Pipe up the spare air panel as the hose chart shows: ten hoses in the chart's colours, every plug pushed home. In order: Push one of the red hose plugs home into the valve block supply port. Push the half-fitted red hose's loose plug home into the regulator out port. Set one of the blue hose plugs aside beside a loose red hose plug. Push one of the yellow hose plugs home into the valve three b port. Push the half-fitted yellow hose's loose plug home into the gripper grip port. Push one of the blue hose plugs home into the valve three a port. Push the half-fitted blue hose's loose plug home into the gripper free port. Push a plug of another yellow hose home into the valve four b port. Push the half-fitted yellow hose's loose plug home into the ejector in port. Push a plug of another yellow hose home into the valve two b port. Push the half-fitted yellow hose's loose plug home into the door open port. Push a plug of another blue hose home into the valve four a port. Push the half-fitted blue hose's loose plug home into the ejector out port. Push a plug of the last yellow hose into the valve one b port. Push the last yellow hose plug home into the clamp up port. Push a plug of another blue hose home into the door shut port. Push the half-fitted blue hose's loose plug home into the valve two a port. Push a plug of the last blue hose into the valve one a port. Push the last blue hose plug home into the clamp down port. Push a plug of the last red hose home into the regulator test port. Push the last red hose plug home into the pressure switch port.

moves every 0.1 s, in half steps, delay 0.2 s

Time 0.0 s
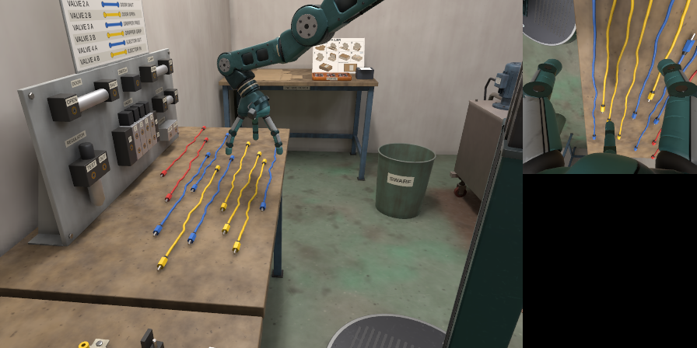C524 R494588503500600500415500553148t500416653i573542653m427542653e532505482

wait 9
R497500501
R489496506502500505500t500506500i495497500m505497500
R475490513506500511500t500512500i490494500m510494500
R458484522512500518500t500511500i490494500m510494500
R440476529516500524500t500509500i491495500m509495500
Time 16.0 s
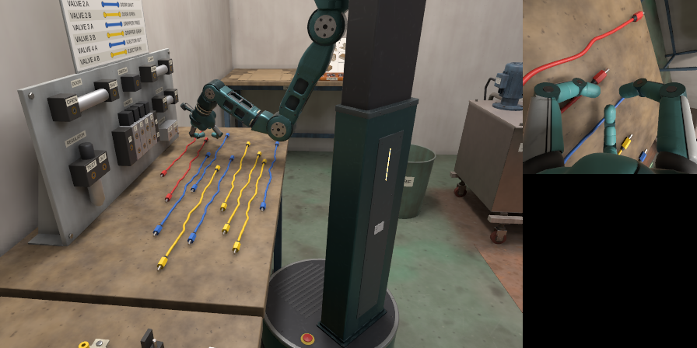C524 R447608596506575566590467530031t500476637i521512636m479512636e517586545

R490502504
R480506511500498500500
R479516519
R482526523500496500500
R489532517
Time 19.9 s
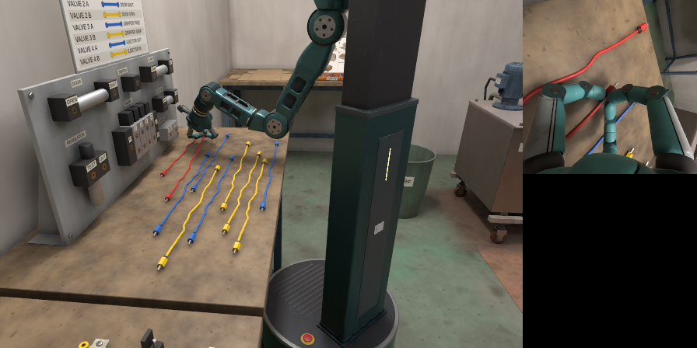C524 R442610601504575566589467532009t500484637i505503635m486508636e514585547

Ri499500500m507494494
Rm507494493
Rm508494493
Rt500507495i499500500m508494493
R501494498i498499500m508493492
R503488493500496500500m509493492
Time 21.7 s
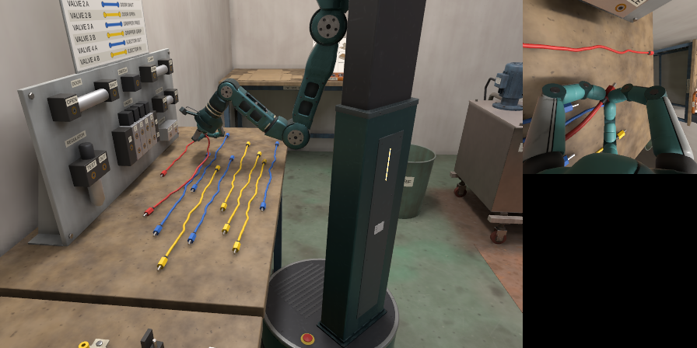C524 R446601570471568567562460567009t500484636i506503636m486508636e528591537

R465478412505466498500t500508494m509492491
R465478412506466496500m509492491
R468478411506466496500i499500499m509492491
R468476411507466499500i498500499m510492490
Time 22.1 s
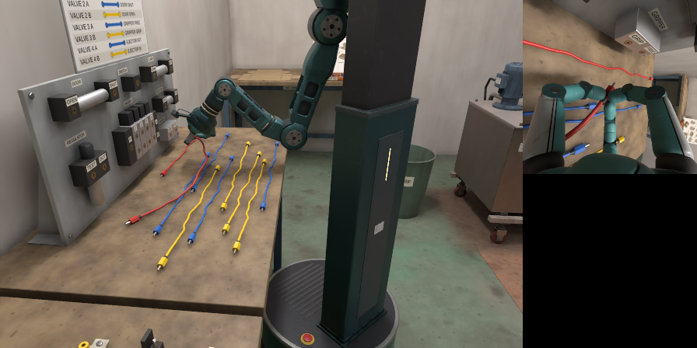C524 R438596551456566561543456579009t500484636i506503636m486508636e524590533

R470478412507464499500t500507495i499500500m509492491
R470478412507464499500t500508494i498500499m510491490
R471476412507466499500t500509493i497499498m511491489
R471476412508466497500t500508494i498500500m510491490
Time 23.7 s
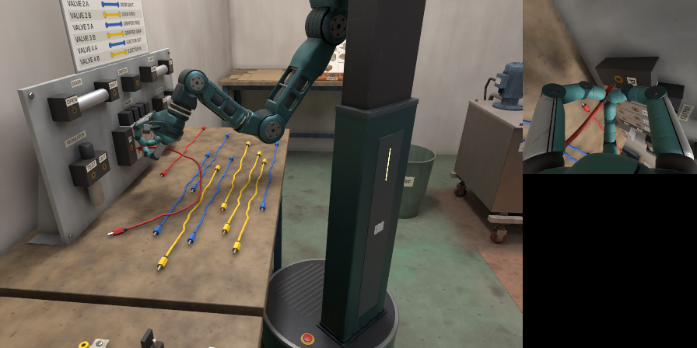C524 R414584493424560525478439577009t500484636i506503636m486508636e503577514

R500500500499498502500i499500500m509492491
R501500498500496506500i499500500m509492491
R502498496502492512500i499500500m509492491
R502498494503490514500i499500500m509492491
R500498496502492516500i499500500m509492491
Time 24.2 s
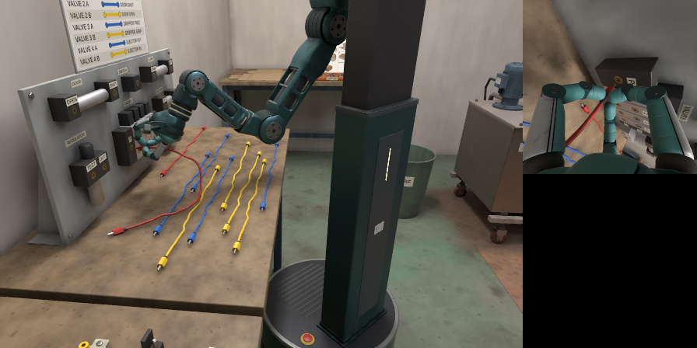C524 R414584493422558524478439576009t500484636i506503636m486508636e504578515

R497498497501494509500i499500500m509492491
R496498498i499500500m509492491
R495500502i499500500m509492491
R494502504i499500500m509492491
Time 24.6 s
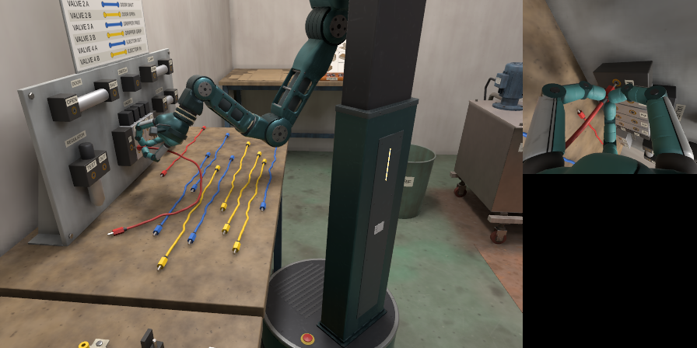C524 R414583492416550520479436574009t500484636i506503636m486508636e508581516

R496502505i499500500m509492491
R498502504i499500500m509492491
R498504504i499500500m509492491
R497504503i499500500m509492491
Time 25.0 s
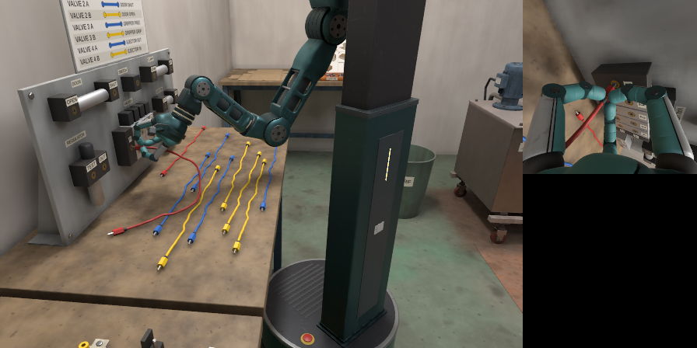C524 R413583492416550519479436574009t500484636i506503636m486508636e508580516

R497502503i499500500m509492491
R496500500i499500500m509492491
R496498498499500502500i499500500m509492491
R498498499i499500500m509492491
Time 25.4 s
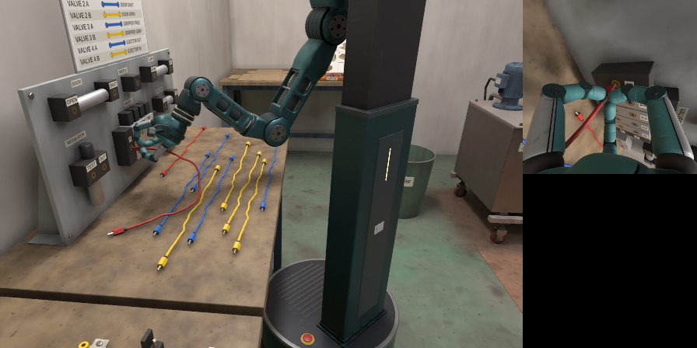C524 R412584493416550519479436574009t500484636i506503636m486508636e508580517

Rm509492492
R497500501m509492492
Rm509492492
R498498499501500503500i499500500m509492492
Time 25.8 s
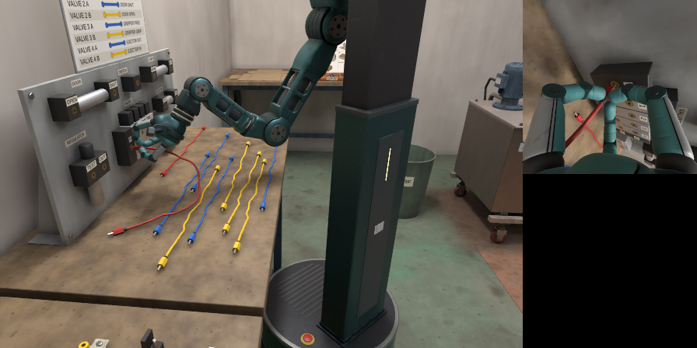C524 R412584493415550519480436575010t500484636i506503636m486508635e508580517

Ri499500500m509492492
R500500500500500500500i499500500m509492492
Rt500508494i498500499m510491491
Ri498500500m509492492
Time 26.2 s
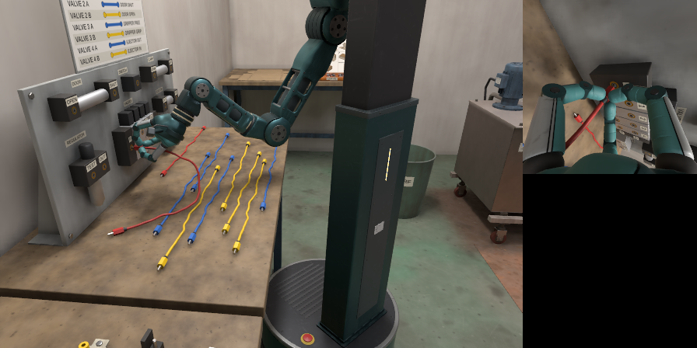C524 R411584493415549519480436574010t500484636i506503636m486508635e508581517

Rt500507495i498500500m509492492
Rt500508494i497500499m510491491
R497500501t500510493i495498497m512490489
R496500500i494498497m512489489
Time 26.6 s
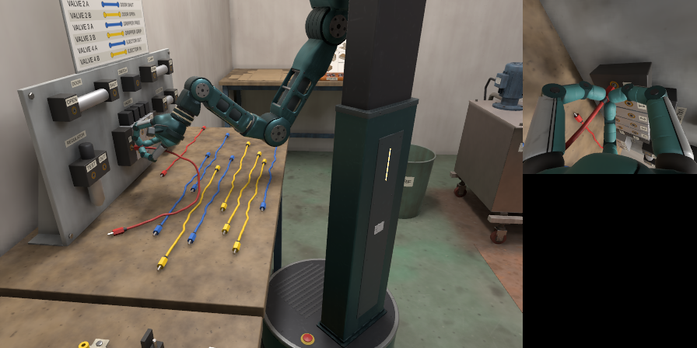C524 R412584493415549519480436574010t500484636i506503636m486508636e508580517

R493500501t500511492i494498496m513489488
R488500502t500512491i492497494m514488486
R486500503t500513490i490496493m516487485
R486500503i490495493m517487484
R490502502i490496493m516487485
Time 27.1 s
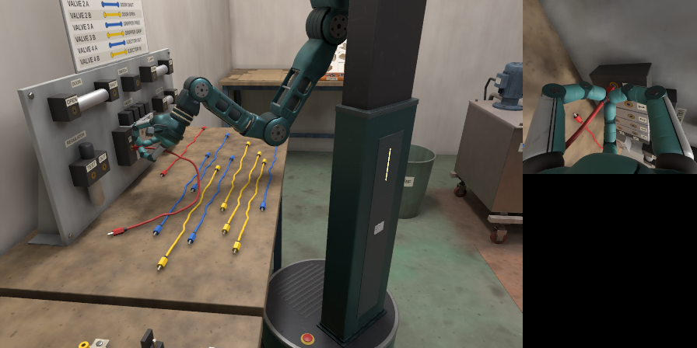C524 R411584493415549519480436574010t500484636i506503636m486508635e507580517

Ri490496494m516487485
Ri490496494m516487485
Ri490496494m517487484
Ri490496494m517487484
Ri491496494m516487485
Rt500510492i493497495m512490489
R495502502t500504498i497499499m505496497
R497502503t500499500i501500500m500500501
R501504503501502503500t500498500i501501500m499501500
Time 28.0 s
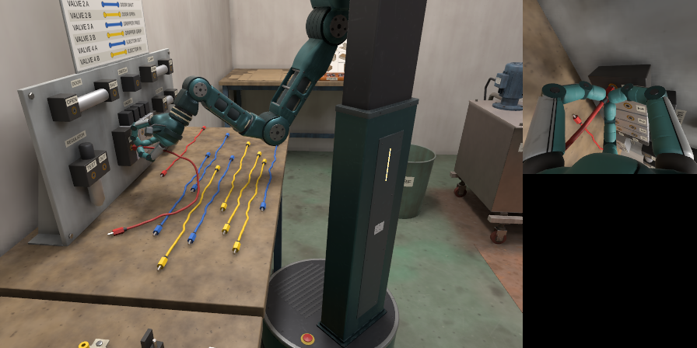C524 R410584493415549519480436574009t500484636i506503635m486508635e507580517

R504504502t500497500i502501500m498501500
R508506501500504504500t500497500i503502500m497502499
R513506501500504506500t500499500m498501500
R513506501500504504500i507504500
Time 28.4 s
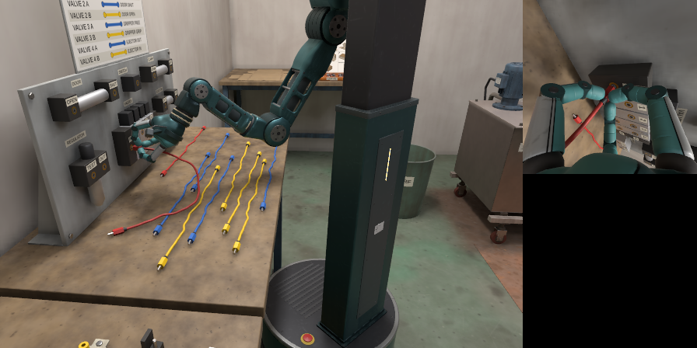C524 R411584493415548520481436574012t500482636i507504635m485509636e508580517

R506506500t500501500i507504501m501500501
hold
hold
hold
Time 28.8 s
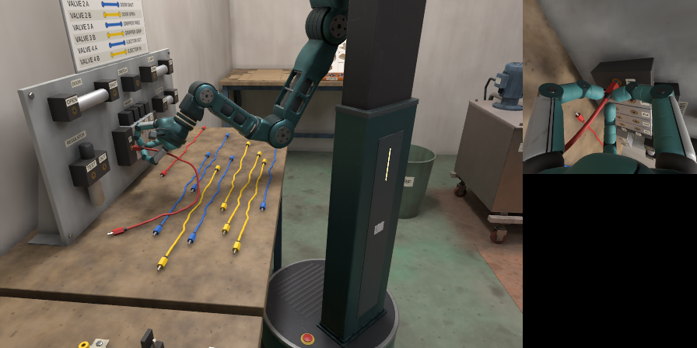C524 R413585493414545523485435575018t500481636i512507635m483510636e511582517

R502500501
Rt500503500i498499500m502499500
Rt500505500i496498500m504498500
Rt500505500
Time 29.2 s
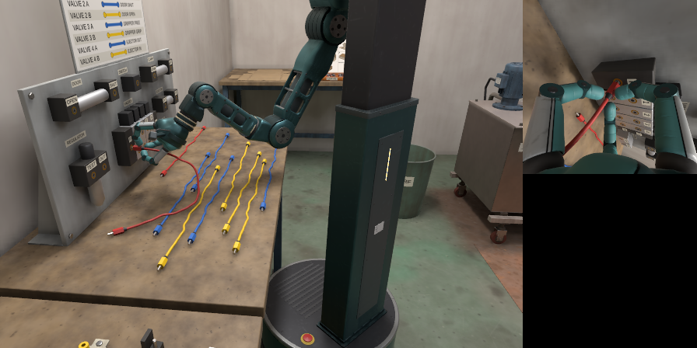C524 R413585493414545523485435575020t500482636i515509636m484509636e511582517

Rt500501499i498499498m502499499
Rt500506496i491495493m509495494
Rt500501500i498499499m502499499
Rt500505497i493496496m507496495
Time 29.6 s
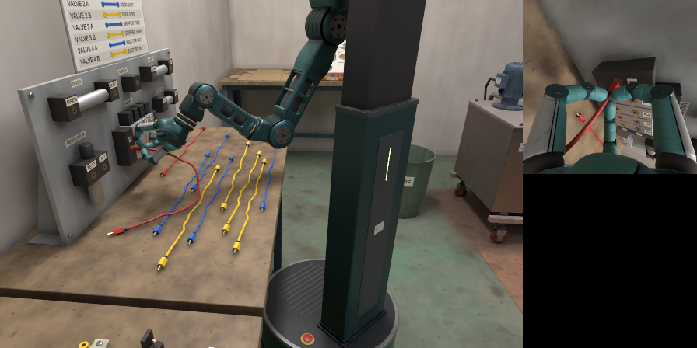C524 R413586493414546523485435575011t500486636i511507635m488507636e511582517

Ri496498498m506496496
Rt500502499i499499500m503498498
Ri500500501m502499499
R497498501t500502500
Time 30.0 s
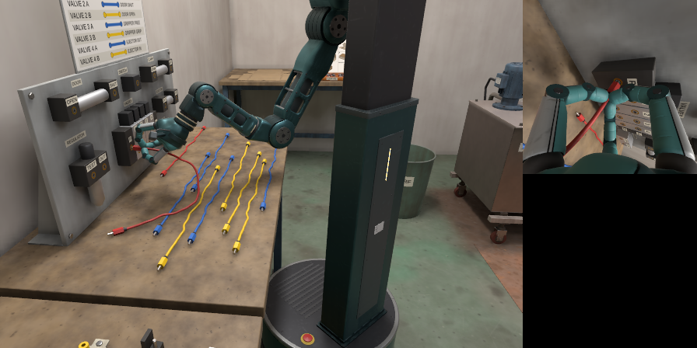C524 R413585493414545523485435575004t500488635i507504633m490506635e511582517

R493498501m503498499
R488498502
R484498502
R480498502i500500501m503499499
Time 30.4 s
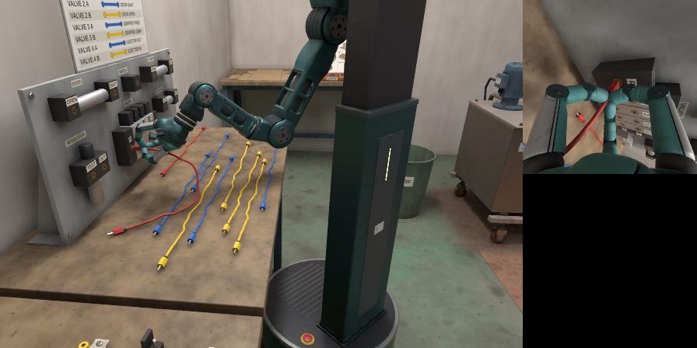C524 R413585493414546522485435575005t500488635i507504633m490506635e511582517

R474498504t500501500m502499499
R472496506i501501502
R472498506
R472500506t500503500i500500501m505497499
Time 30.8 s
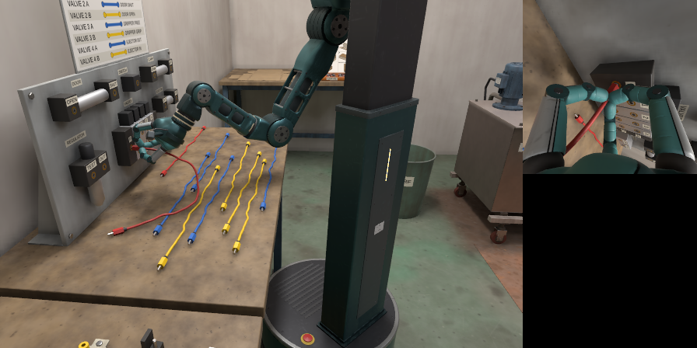C524 R411585493414546522485435575005t500488635i506504632m489507635e509581517

R477498503499500502500t500503499i499499500m506497498
Rt500504499i498499500
R478496502m507496497
Ri497498499
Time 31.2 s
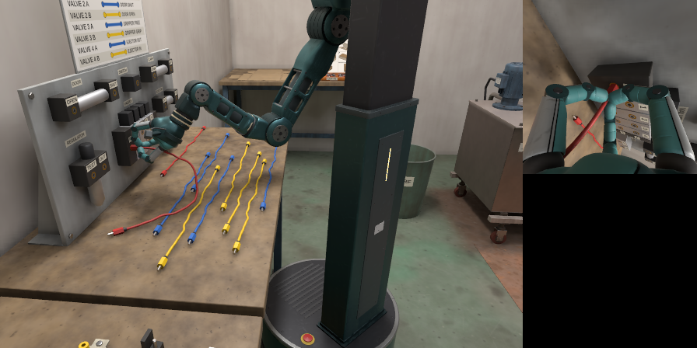C524 R410585493414546522485435575006t500488634i506504632m488507635e508581517

R478494502t500505498m508495496
R478492502i496498499m509495496
hold
R480490500
R488492502
R496494500t500505498i498499499m508496496
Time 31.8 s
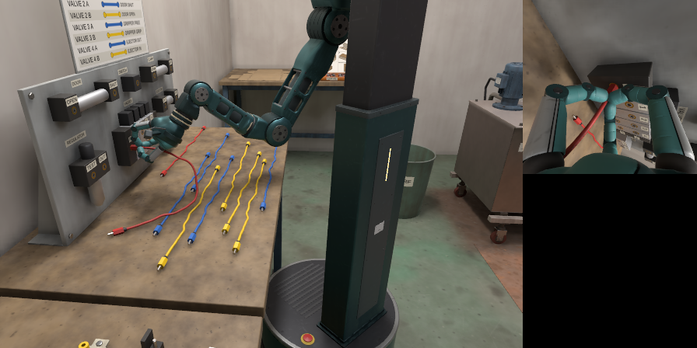C524 R410584493414546522485435575005t500488635i506503633m488507635e508581516

R497496501t500504499i499500500m506496497
R496496500t500503499i501501501m505497498
Ri502501501m504498498
Rt500502500i502501502m503498499
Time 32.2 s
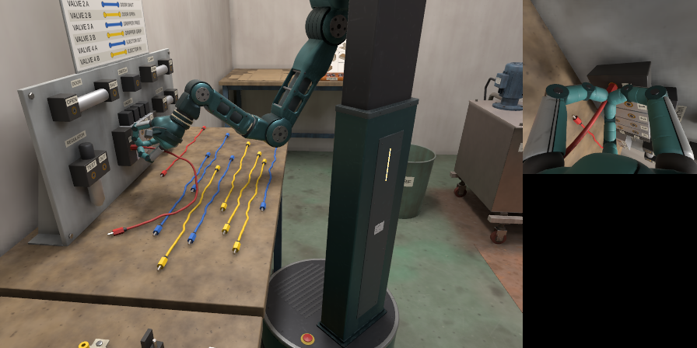C524 R410584493414546522485435575005t500488636i505503633m488507636e509581517

Ri502501502
R497496501t500499500i505503502m500500499
R500498500t500492501i510506502m495503500
R503500499t500488502i513508502m491505500
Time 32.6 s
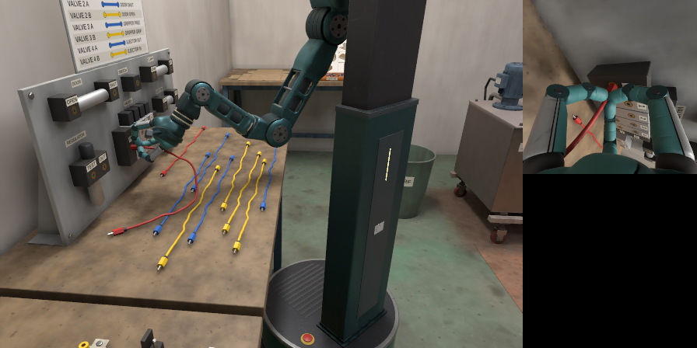C524 R410584493414546522485435575006t500488636i507504635m488507637e509581517

R507502499t500490500
R511500500i506504500m494503500
R513498499
R516494498
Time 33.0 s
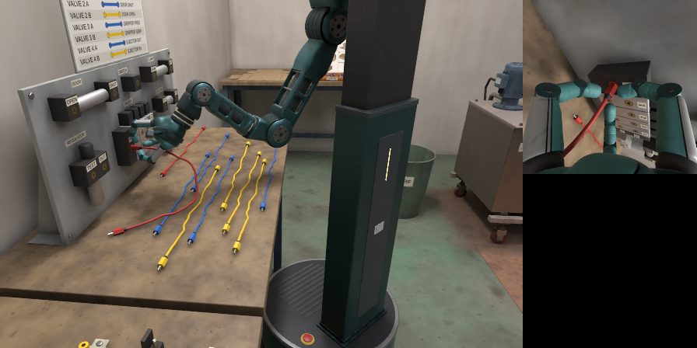C524 R411584493414545522485435575029t500476637i519511637m481511636e509581517

R518488494
R526476489
R533466483504498502500
R524472484514492504500
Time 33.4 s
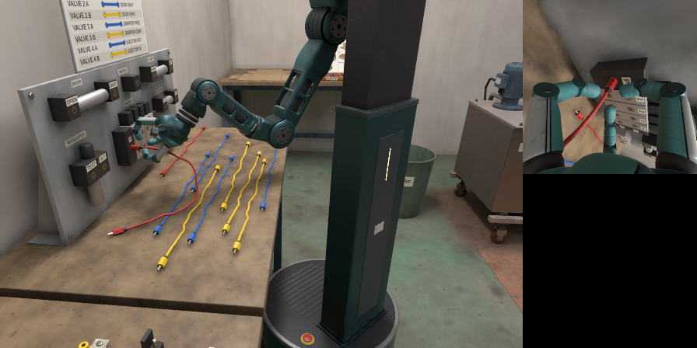C524 R415582492414545522485435575032t500475637i521512636m479512636e511582516

R509482484523484507500
R499492487527480509500
R497500486529478508500
R495504485529478508500
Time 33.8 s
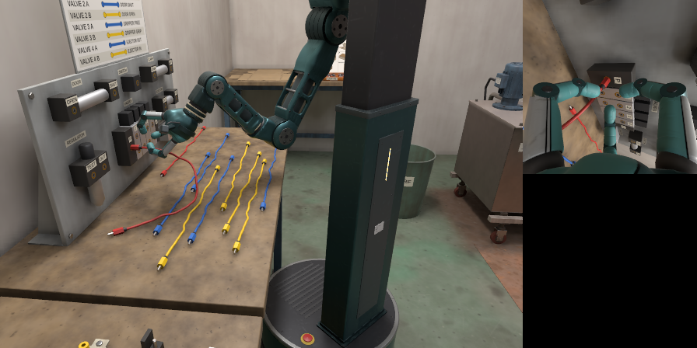C524 R419576489410539520482426565032t500475637i521512636m479512636e512582514

R496504483529478508500
R499504482529478508500
R499506482530478506500
R496510483530478506500
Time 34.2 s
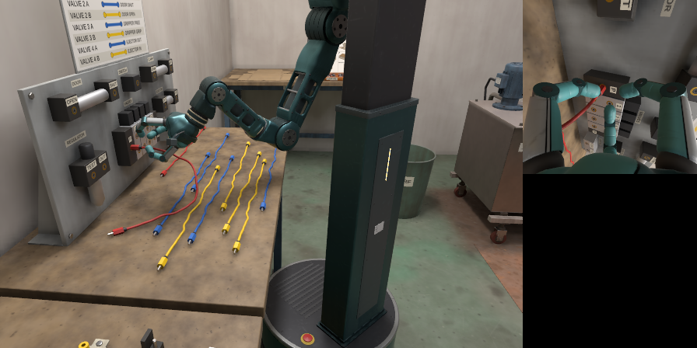C524 R418577485405530512478413544032t500475637i521512636m479512636e514583514

R496510483530478506500
R500510480528476505500
R500510478528476505500
R498508478530476506500
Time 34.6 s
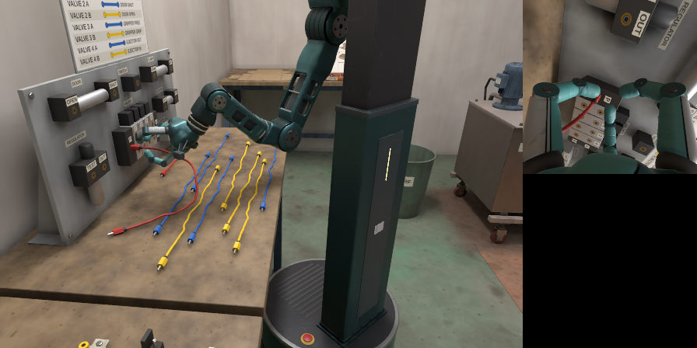C524 R417579481403523501477404519032t500475637i521512636m479512636e516584513

R498506478529476508500
R498506478527478507500
R498508478528478505500
R497506475528476505500
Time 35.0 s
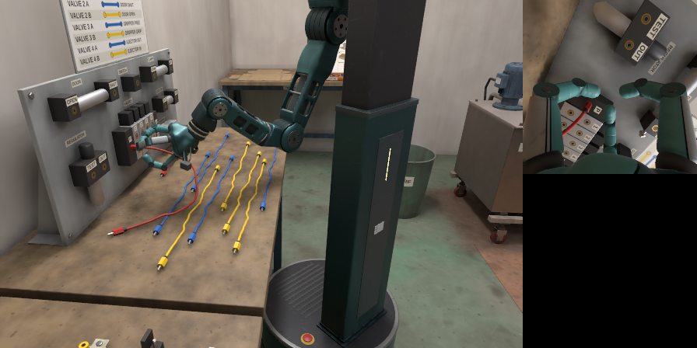C524 R417580476403520488481402493032t500475637i521512636m479512636e518584513

R499506476527476507500
R499506476529476508500
R499506476530476506500
R499506476528476505500
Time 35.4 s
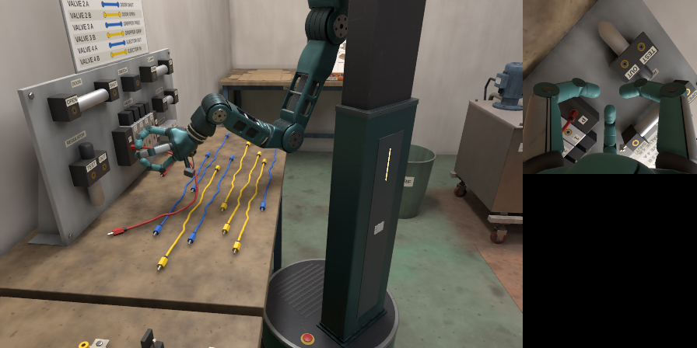C524 R417582470405519475489405470032t500475637i521512636m479512636e518584513

R499506476527476507500
R500506478527476507500
R500506478529476508500
R500506478529478508500
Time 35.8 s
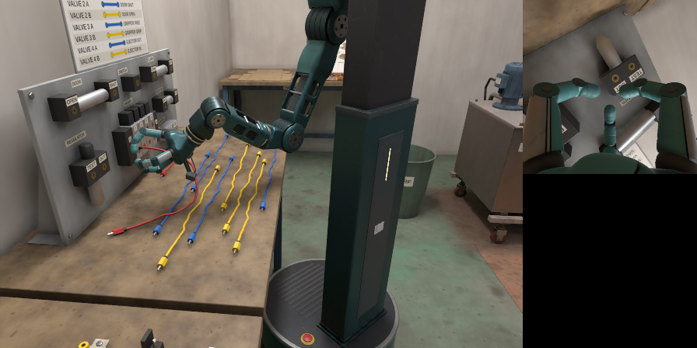C524 R417583464410521462502414449032t500475637i521512636m479512636e518584512

R500506478529478508500
R500508478530476506500
R500508480530478506500
R500506480529478508500
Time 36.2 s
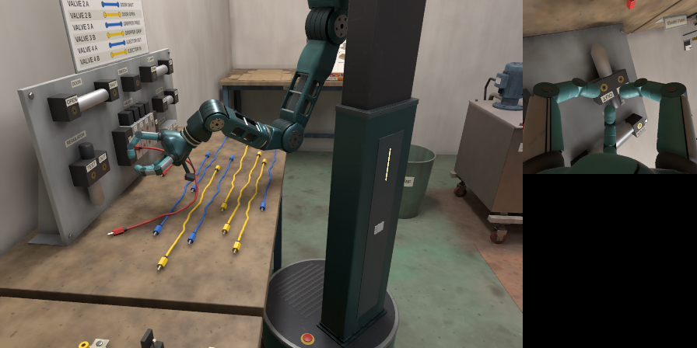C524 R417585459416526452517428432032t500475637i521512636m479512636e517584511

R499506482529478508500
R501506483529478508500
R500508485529478508500
R502510486530480506500
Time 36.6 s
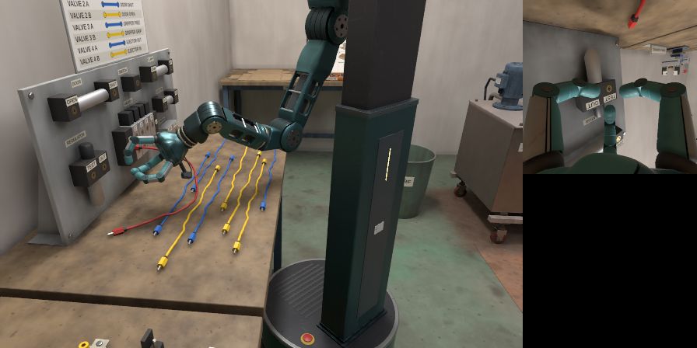C524 R417587455424533445533446422032t500475637i521512636m479512636e516583510

R501510487530480506500
R501510487529478508500
R501510487531478509500
R501510487531480509500
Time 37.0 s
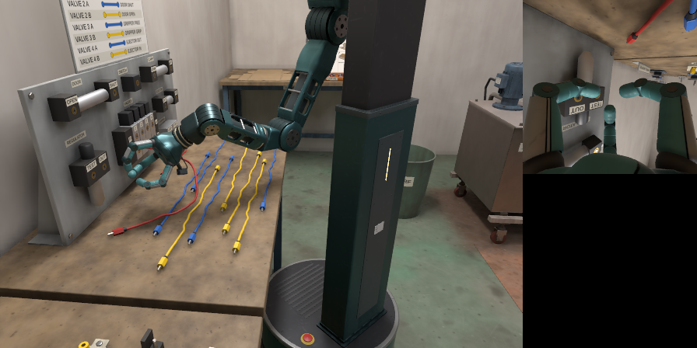C524 R418589451431542441548467419032t500475637i521512636m479512636e515582509

R503510488529480508500
R502512490529480508500
R502512490531480509500
R502512490531480509500
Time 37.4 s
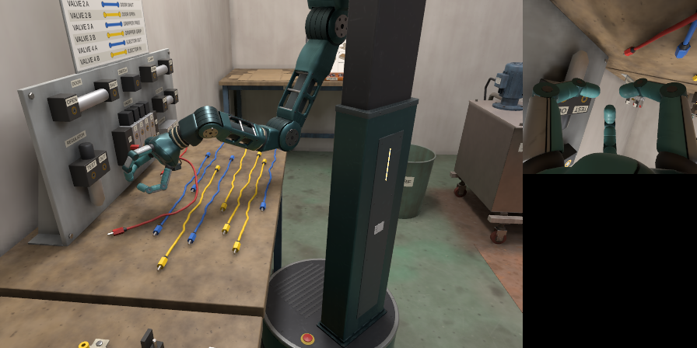C524 R418592449437552442563489423032t500475637i521512636m479512636e515581508

R502510490529480508500
R503512493529480508500
R503510493531480509500
R501510492531478509500
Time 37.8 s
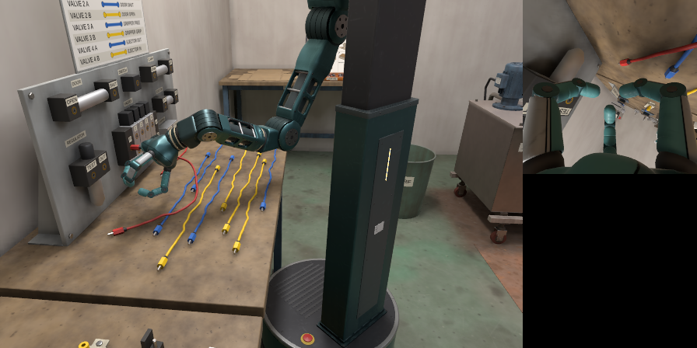C524 R419595447442561446574510433032t500475637i521512636m479512636e514580506

R502510490530478510500
R502510490530480510500
R502510490528480510500
R502508490528480512500
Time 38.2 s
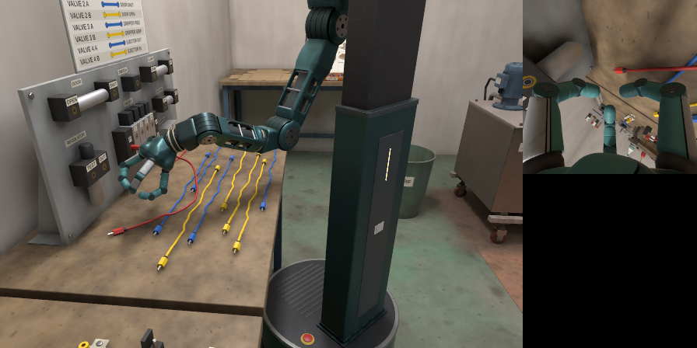C524 R419597445446569452582530451032t500475637i521512636m479512636e514580505

R502508490530480512500
R500508489530478512500
R498508488528478512500
R498506488527480513500
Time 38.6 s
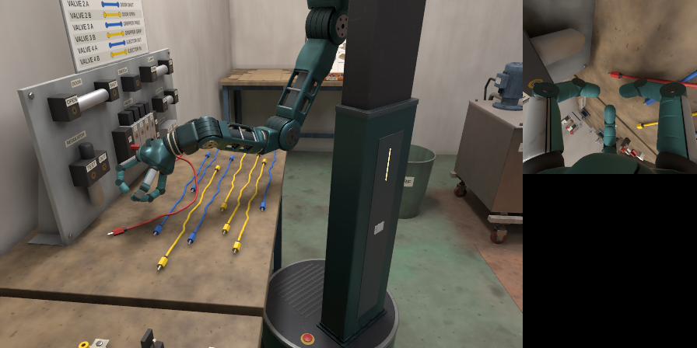C524 R420600443446574460584546473032t500475637i521512636m479512636e514579504

R498506488529480514500
R496508490528482516500
R494510489528482516500
R492512488526482515500
